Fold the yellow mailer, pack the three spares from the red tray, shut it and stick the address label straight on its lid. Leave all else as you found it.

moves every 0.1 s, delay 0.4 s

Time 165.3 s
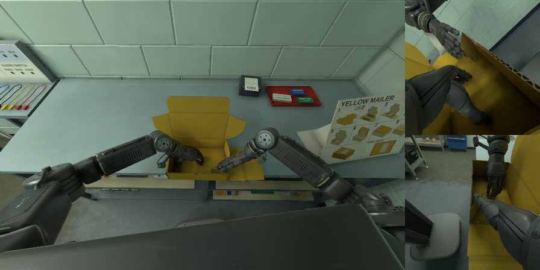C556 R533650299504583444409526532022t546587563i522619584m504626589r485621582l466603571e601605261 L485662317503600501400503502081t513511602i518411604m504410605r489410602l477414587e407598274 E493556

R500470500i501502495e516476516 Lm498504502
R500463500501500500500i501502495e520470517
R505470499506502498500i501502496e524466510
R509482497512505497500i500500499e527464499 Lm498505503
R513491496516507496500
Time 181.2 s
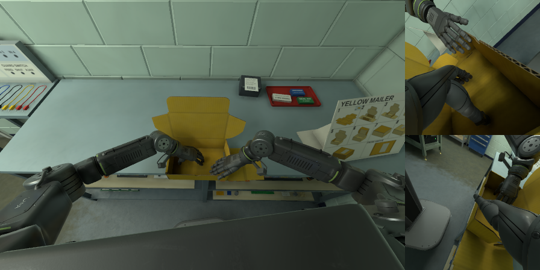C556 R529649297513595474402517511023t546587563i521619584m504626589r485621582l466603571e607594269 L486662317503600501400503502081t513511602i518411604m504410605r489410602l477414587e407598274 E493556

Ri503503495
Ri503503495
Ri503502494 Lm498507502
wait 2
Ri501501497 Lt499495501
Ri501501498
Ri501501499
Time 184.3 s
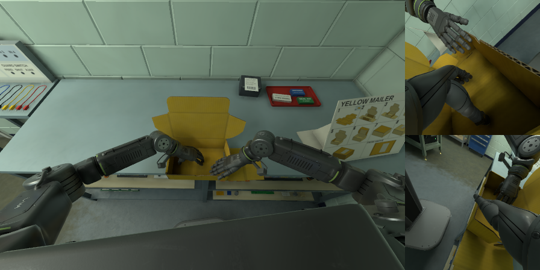C556 R529649297513596474402517511022t546587563i521619584m504625590r485621582l466603571e607594269 L486662317503600501400503502081t513511602i518411604m503410605r489410602l477414587e407598274 E493556

hold
Ri502501497
R501496501i502502497
R505484504i502502496 Lm499506503
R511471506501501500500i502502496
R519460507502504501500i501502496
R525462504504508502500i499502497
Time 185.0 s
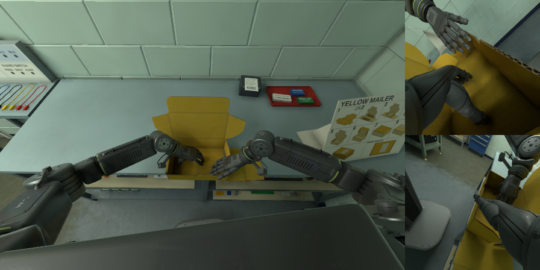C556 R529649297513595474402517511023t546587563i522619584m504626589r485621582l466603571e607594269 L486662317503600501400503502081t513511602i518411604m503410605r489410602l477414587e407598274 E493556

R529476497507513503500
R530492490509517504500
R529503485511519505500
R529507484512520505500
R528508484512520505500
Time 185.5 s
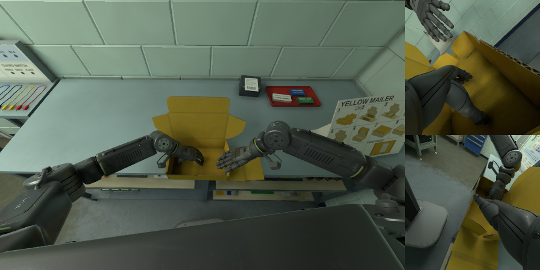C556 R537636299510597477403514520023t546587563i523619583m504626589r485621582l466603571e616582266 L486662317503600501400503502081t513510602i518411604m503410605r489410602l477414587e407598274 E493556

R526509483511518505500
R522509483509516505500
R518509483507514504500 Lm499506502
R516511483507514504500
R516515482507515504500 Lt500495501
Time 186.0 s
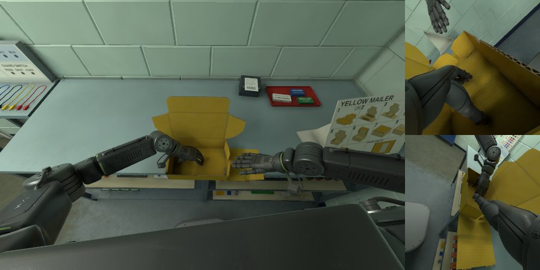C556 R549638294499600494413502550023t546587563i522619584m504626589r485621582l466603571e626555256 L485662317503600501400503502081t513510602i518411604m503410605r489410602l477414587e407598274 E493556

R515520480507516504500
R513527476507518504500
R511533473507520505500 Lm499506501
R509538470507521505500
R508541470506521505500
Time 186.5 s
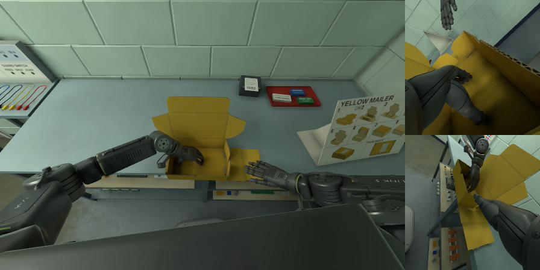C556 R557644286493600506427490568023t546587563i522619584m504626589r485621582l466603571e627549253 L485662317503600501400503502081t513510602i518411604m503410605r489410602l477414587e407598274 E493556

R506545473506519504500 Lt500495501
R503548479505516503500e487554498 Lm499506502
R500550488503512502500
R498547498502507500500
R498533513 Lm499506503
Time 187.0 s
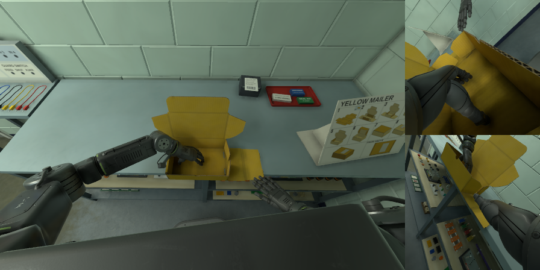C556 R561660274489598519452478585023t546587563i522619584m504626589r485621582l466603571e625565252 L485662317503600501400503502081t513511602i518411604m503410605r489410602l477414587e407598274 E493556

R499517524
R500506530
R501498527
R502481520500497500500
R504464512499492500500 Lm500506502
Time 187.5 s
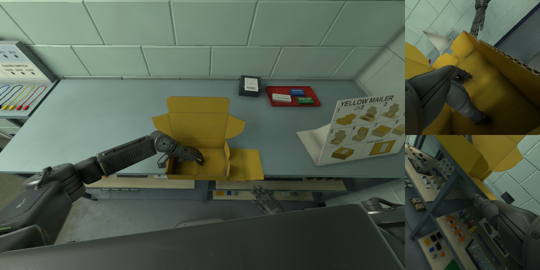C556 R561677275490597524462474589023t546587563i522619584m504626589r485621582l466603571e619582252 L485662317503600501400503502081t512510602i518411604m503410605r489410602l477414587e407598274 E493556

R505454509499486500500r500500499
R505453508498481499500r499501499
R503458510498478499500i500501499
R500463510497477498500i500503496
R497467512497477498500i500504495
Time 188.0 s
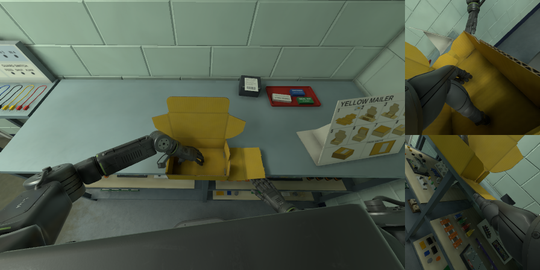C556 R562666283488597521453475585022t546587563i522618585m504626589r486621583l466603571e623572254 L485662317503600501400503502081t513510602i518411604m503410605r489410602l477414587e407598274 E493556

R494469512497477497500 Lm499506502
R491471514497477497500i500504494
R489474515497477496500i501504493
R488477516497477496500i501504493
R488480516497477495500i500501499m501504495
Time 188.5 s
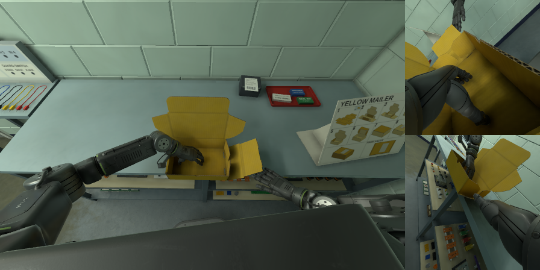C556 R562652287486598514428480567022t546587563i522617586m504626589r485622582l466603571e626554253 L485662317503600501400503502081t513510602i518411604m503410605r489410602l477414587e407598274 E493556

R487482517497478494500i500500499m501504494
R486484518497478494500i500501499m501505493
R485486520498478494500i500499501m501505493
R483488521498479495500i500503496m501505493
R480491521499482496500m501504493
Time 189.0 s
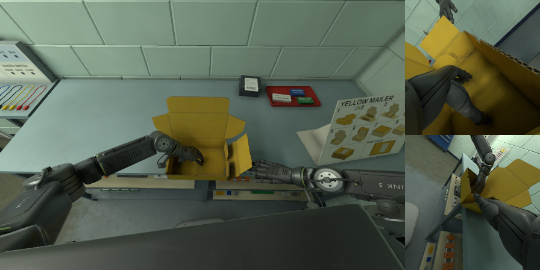C556 R558642293490599505409489539022t546587563i523620583m503625590r485622582l466603571e626549253 L485662317503600501400503502081t513510602i518411604m503410605r489410602l477414587e407598274 E493556

R480494519499487498500i500501498m500504493
R485497513500493499500m500504493 Lt500495501
Ri500499501m499503493
Rm499503492
hold
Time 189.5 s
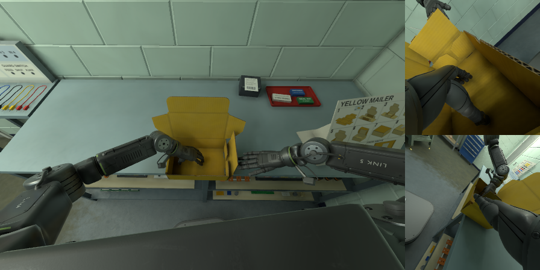C556 R550637301496600500401496510024t546587563i523621581m505628587r485622582l466603571e625559259 L485662317503600501400503502081t513510602i518411604m503410605r489410602l477414587e407598274 E493556

Rm499502495
hold
Rm499502498
Rm499502499
Rm499501500
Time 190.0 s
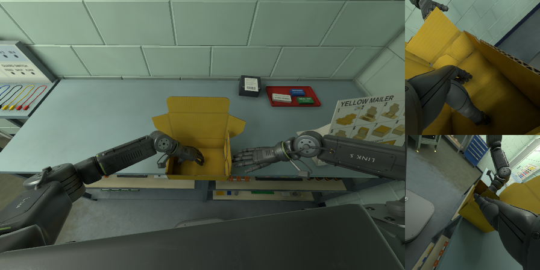C556 R549637302497600500400497509025t546587563i523620581m504630580r485622582l466603571e624561261 L485662317503600501400503502081t513510602i518411604m503410605r489410602l477414587e407598274 E493556

Rm500501501
Rm500500501
R499501500m500500501
Rm500500501
Rm500500502
Rm500499502
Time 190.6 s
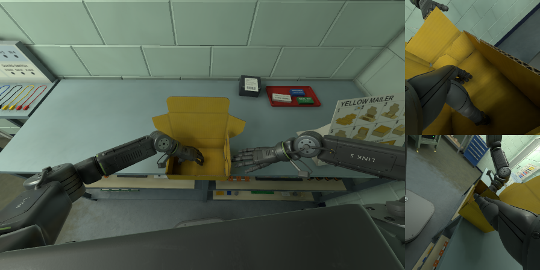C556 R549637302497600500400496509026t546587563i523620581m503631581r485622582l466603571e624561261 L485662317503600501400503502081t513510602i518411604m503410605r489410602l477414587e407598274 E493556

hold
Rt508495502i499497504
Rt519476515i498488512m500492508r501497503l501499501
Rt514450530i496481516m500476517r502489510l503497504
Rt487430538i496475517m500467519r504479516l506492509
Rt452429528m500470512r504476515l507489510
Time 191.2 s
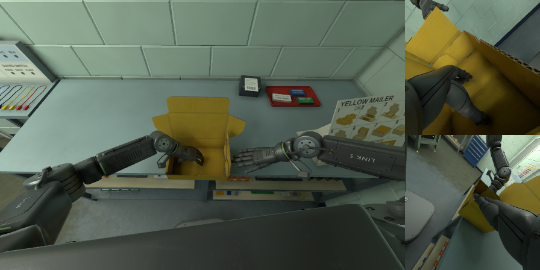C556 R549638302496600500400496509025t547587563i523620581m503630584r485622582l466603571e624561261 L485662317503600501400503502081t513510602i518411604m503410605r489410602l477414587e407598274 E493556

Rt454449512i499489506m500483505r502487507l507489510
Ri500494503m500492502r501489505
Rt489488497m500496501r500493502 Lm499505502
Rt495495498l501498501
Rm500498500
